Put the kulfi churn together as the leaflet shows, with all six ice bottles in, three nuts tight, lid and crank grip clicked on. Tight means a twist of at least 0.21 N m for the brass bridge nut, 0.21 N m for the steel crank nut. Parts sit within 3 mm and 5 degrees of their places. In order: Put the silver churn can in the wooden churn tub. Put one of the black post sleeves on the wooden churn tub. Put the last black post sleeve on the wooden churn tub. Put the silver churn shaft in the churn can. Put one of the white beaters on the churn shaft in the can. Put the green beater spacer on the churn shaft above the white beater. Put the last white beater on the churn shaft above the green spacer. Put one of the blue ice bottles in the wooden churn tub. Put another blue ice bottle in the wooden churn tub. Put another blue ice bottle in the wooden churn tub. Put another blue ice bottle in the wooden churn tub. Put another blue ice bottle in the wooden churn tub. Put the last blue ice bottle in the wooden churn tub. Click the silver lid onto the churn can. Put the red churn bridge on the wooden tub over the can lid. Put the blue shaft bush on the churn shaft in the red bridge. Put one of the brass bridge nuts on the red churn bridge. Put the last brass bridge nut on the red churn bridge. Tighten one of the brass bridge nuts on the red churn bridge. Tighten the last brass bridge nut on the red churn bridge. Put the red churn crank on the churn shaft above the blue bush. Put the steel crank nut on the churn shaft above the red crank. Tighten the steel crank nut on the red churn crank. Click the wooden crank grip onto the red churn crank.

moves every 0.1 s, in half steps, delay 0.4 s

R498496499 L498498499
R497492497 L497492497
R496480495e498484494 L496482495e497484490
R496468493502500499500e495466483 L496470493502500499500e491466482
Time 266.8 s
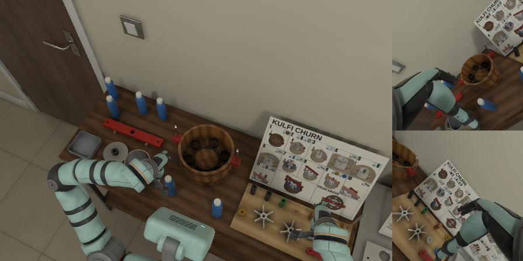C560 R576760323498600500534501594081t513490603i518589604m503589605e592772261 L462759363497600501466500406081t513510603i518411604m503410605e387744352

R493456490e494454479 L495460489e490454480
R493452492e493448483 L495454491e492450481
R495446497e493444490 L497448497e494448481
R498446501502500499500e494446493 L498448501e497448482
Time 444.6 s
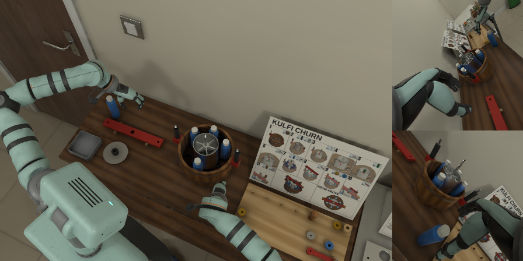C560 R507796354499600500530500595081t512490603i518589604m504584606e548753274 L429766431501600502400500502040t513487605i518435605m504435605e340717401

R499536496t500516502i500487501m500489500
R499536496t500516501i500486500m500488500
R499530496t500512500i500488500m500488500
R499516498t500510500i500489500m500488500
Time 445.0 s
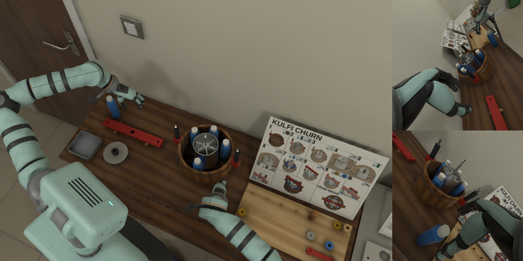C560 R507796354499600500530500595081t512490603i518589604m503589605e548753274 L429766431501600502400500502040t513487605i518435605m504435605e340717401

Ri500494500m500488500
Rt500505500i500495500m500495500
Rt500501500i500499500m500501500
Rt500504500i500497500m500500499
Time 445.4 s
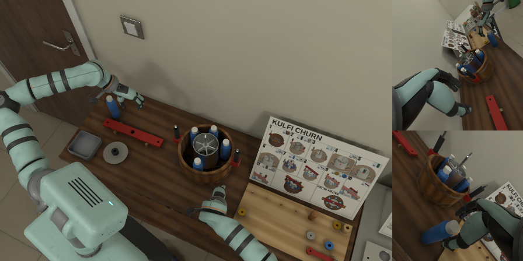C560 R507804353499600500530500595054t512507605i518572605m503575605e547758273 L429766431501600502400500502040t513487605i518435605m504435605e340717401

Rt500503500i500496500m500495500
Rt500504500i500495500m500495500
Rt500505500i500495500m500496501
Ri500495500m500495500
Rt500505500i500495500m500495500
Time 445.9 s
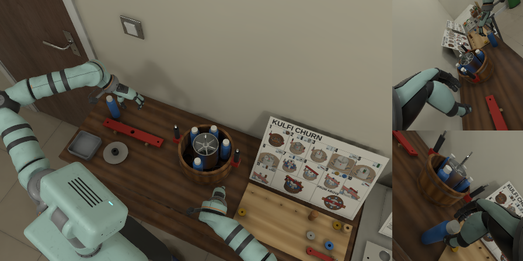C560 R507804353499600500530500595042t513513605i518566605m503569605e547759273 L429766431501600502400500502040t513487605i518435605m504435605e340717401

Rt500505500i500495500m500495500
Rt500505500i500495500m500495500
Rt500505500i500495500m500495500
Rt500500499i500499500m500495500
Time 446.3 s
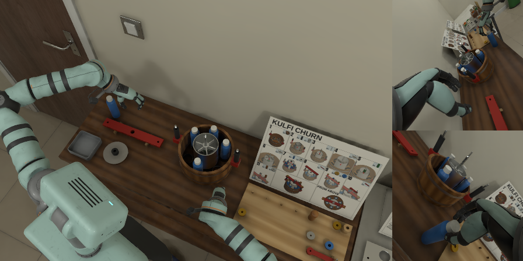C560 R507804353499600500530500595031t513518605i518560605m504563605e547759273 L429766431501600502400500502040t513487605i518435605m504435605e340717401

Rm500495500
Rm500497500
Rt501510498i500494498m500499499
Rt501516497i500491498m500498499
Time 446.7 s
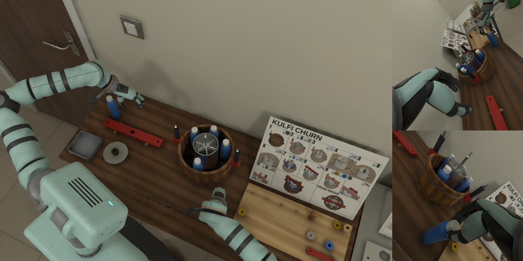C560 R507804353499600500530500595021t513522605i518555606m504556605e547759273 L429766431501600502400500502040t513487605i518435605m504435605e340717401

Rt501514497
Rt501514496i499490497m500496498
hold
hold
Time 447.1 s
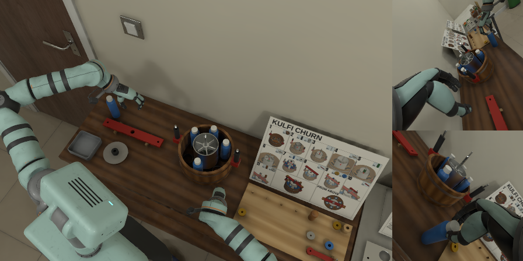C560 R507804353499600500530500595019t513522604i518554605m503554605e547759273 L429766431501600502400500502040t513487605i518435605m504435605e340717401

Rt502514496
Rt502515496i500490497
hold
Ri500489497
R499494496t502516495m500496498
R499480496500502500500
R498462499500504500500i499488496
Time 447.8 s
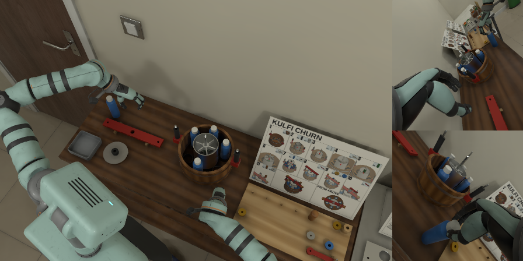C560 R507804353499600500530500595018t512523604i518554605m503554605e547759273 L429766431501600502400500502040t513487605i518435605m504435605e340717401

R498438507500506500500t502516495m501495498
R497416520500510500500t502517495i498487495
R498408536500514500500
R500410550500516500500
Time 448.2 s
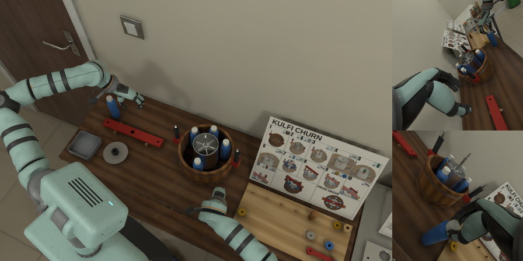C560 R507802353499600500531500595018t513524604i519554606m503554605e547758273 L429766431500600502400500502040t513487605i518435605m504435605e340717401

R502422564500516500500t502518495
R504438576500514500500
R502448585500514500500
R503452587502514499500
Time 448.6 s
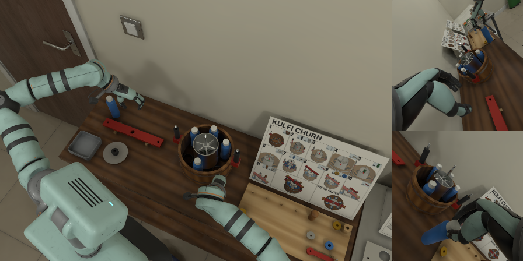C560 R506785359499600500539500592018t512524604i518554605m504553605e548747281 L429766431500600502400500502040t513487605i518435605m504435605e340717401

R504454584502512499500
R504458576502510499500
R502468558502508499500
R501480537502506499500
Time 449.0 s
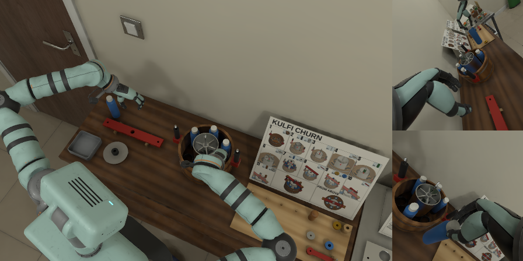C560 R507772377498600499550501587018t512524605i517554605m504553605e543738297 L429766431500600502400500502040t513487605i518435605m504435605e340717401

R501490516
R501496502
hold
R501496496502500499500
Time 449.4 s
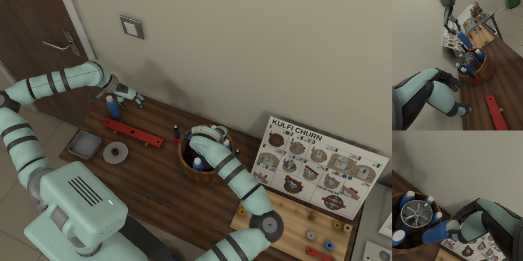C560 R507764393498600499556502583018t512523605i517554605m504553605e536733311 L429766431501600502400500502040t513487605i518435605m504435605e340717401

R501500498
R499516498
R499534498e501534502
R499556498
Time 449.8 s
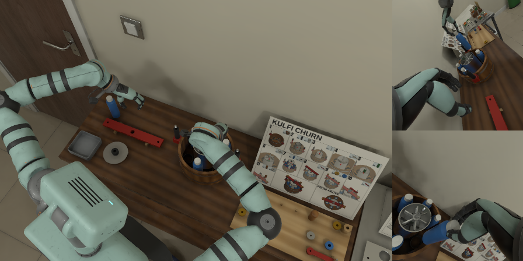C560 R508764394498600500556501583018t512523605i517554605m504553605e535732313 L429766431501600502400500502040t513487605i518435605m504435605e340717401

R500574500
R499580498
R498580494
R498566494
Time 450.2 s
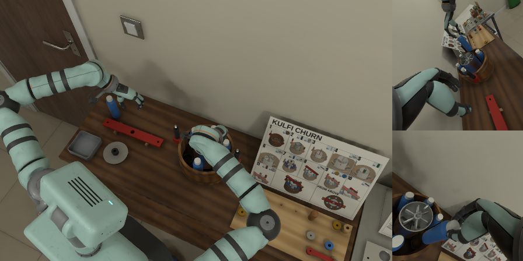C560 R508770394498600500556501583018t512523605i517554605m504553605e535736313 L429766431501600502400501502040t513487605i518435605m504435605e340717401

R499548496
R499524496
hold
hold
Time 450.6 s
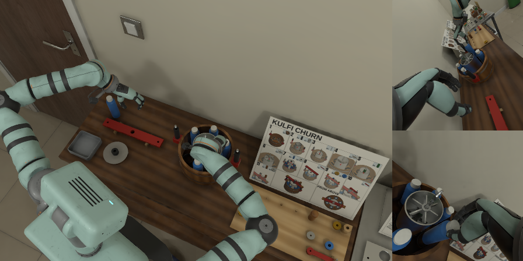C560 R507788395498600500556501583018t512523605i517554605m504553605e535747312 L429766431501600502400500502040t513487605i518435605m504435605e340718401

hold
R501496498
hold
R501500496
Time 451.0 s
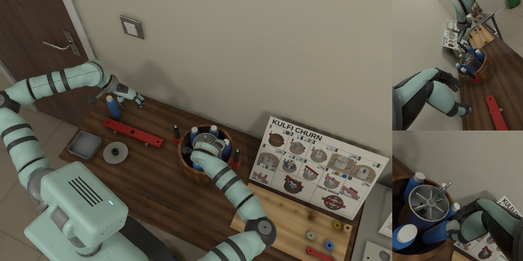C560 R507793394498600500556501583018t512523605i517554605m504553605e534751312 L429766431501600502400501502040t513487605i518435605m504435605e340717401

R503506495
R503508495
R501506496
R501506496
R501508496
R503508495
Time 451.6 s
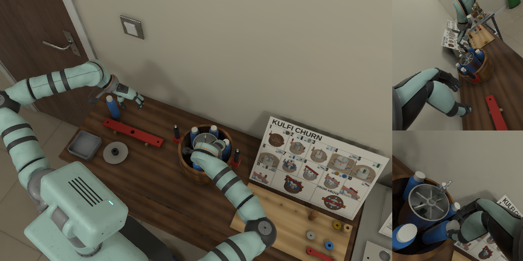C560 R508794394498600500556501583018t512523605i517554605m504553605e534752311 L429766431501600502400501502040t513487605i518435605m504435605e340718401

R503506497t502518494m500496499
R501506498
R501506498501500502500
R501506498
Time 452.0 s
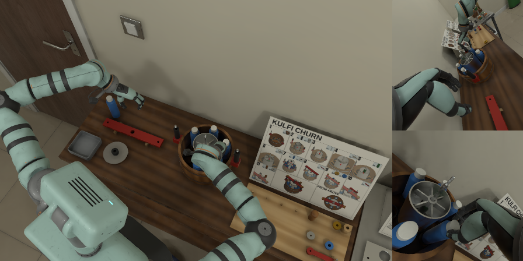C560 R508797394498600500556501583018t512523605i517554605m504553605e534754311 L429766431501600502400501502040t513487605i518435605m504435605e340718401

R501506498
hold
hold
Rt502516495i500488496 L493502504500492500500i500499500m500499500
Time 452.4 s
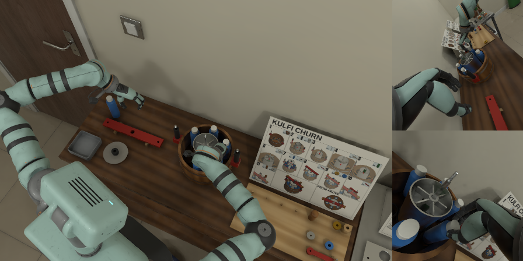C560 R508799394498600500556501583018t512524605i517554605m503554605e534755311 L429766431501600502400501502040t513487605i518435605m504435605e340718401

R501498498t501507498i500494498m500498499 L486510515500482500500t500504500i500495500m500495500
Rt500499500i499500500m500501500 L477516521500474500500
R499492498t500499500i499501500 L472520525502468501500
R501468498500498500500t500499500i500502500m500502500 L470522526502466501500
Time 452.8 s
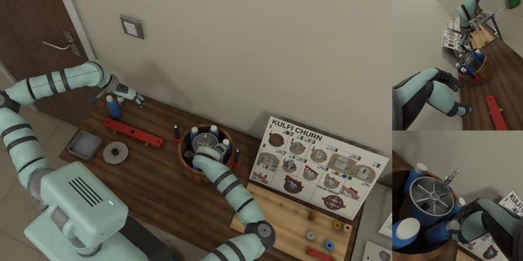C560 R508800394497600500556501583018t512524605i517554605m503554605e534756310 L429766432501600502400501501040t513487605i518435605m504435605e340718401

R505444496500492500500t500499500i500502500m500503500 L471524527500464500500
R517430489500480500500t500497500i500504500m500504500 L469524530500464500500
R529428479500470500500t500492500i500509500m500509500 L471522529500464500500
R540442474502464499500t500492500m500508500 L471522529502464499500
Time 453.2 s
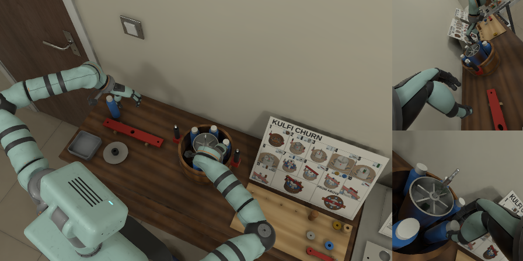C560 R508800394497600500556501583021t512521605i517555605m503555605e534756310 L424770436500600503401500483047t513490605i518430605m504430605e337718399

R546458472502464499500m500506500 L469524530502464501500
R552468472500464500500 L469524530501464502500
R556472471500464500500 L469522530500464500500
R564472469500464500500 L469522530502464499500
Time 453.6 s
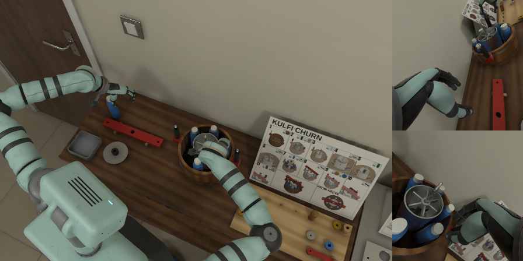C560 R512786393498600500544501590028t512519605i517560605m503559605e538749306 L418776444499600502410500457048t513491605i518430605m504430605e334718397

R571470465500464500500 L469522530502464501500
R572472462500464500500 L469522530501464502500
R568472463500464500500 L469522528501464502500
R566472462499464498500 L467524529502464499500e509502508
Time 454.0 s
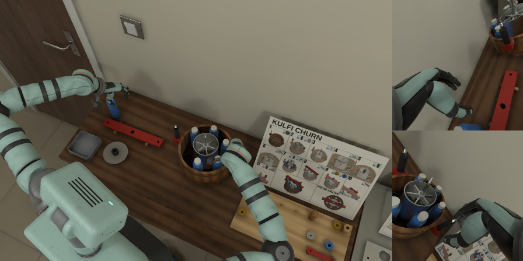C560 R525778386498600500514500599040t512513605i517565605m503565605e545747292 L410783452499600501427500431048t513491605i518430605m504430605e332719396

R564470462499464498500 L465526531502464499500
R559474468500466500500 L467524530501464502500
R555478475500470500500 L469522528501464502500
R542482481499478498500 L472518525502470499500
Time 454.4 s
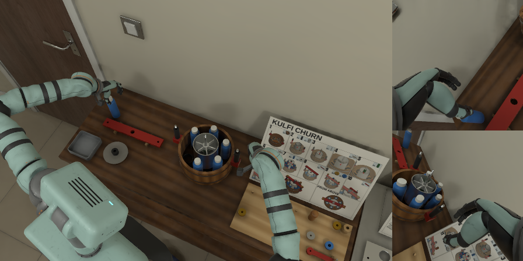C560 R538773380498600500490500599040t512513605i517565605m503565605e547746285 L403788458498600501446499416048t513491605i518430605m504430605e333720397

R528484488499486498500 L475514522502476499500
R512490492 L484508515501482502500
R503496495500498500500 L490504509501488502500
L497500503500494500500
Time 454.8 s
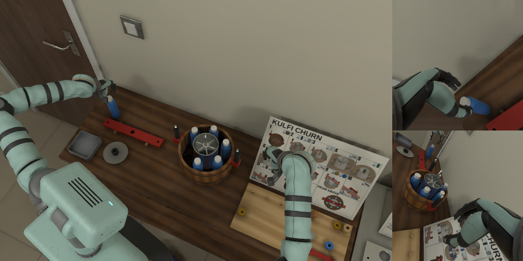C560 R552768373498600500465500594040t512513605i517565605m503565605e548744283 L396794465497600500471499404048t513491605i518430605m504430605e335721399

hold
hold
hold
hold
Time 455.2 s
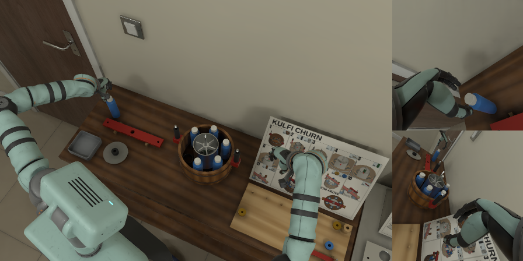C560 R556766372499600500458500591040t512513605i517565605m503565605e547743284 L392797469497600500485500401048t513491605i518430605m504430605e336723400

L498516499t500496500i500505500m500505500
L498536501t500494499i500503500m500501500
L500538500t500497500m500502500
L502532499t500498500i500502500m500501500
L501516498t500492499i499506499m500504499
